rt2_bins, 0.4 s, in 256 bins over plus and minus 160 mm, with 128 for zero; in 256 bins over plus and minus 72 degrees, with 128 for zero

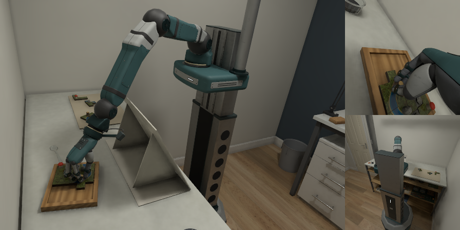R 672 301 37, 3 2 -100, 91 41 4, 7, tips 15 30 124, 22 51 125, 4 54 124. Base. Camera 758 982 584, -47 -78 -42, -87 48 10

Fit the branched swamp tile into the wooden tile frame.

0 128 123 139 128 128 127 158 128 119 128 128 143 128 128 139 129 128 128 128
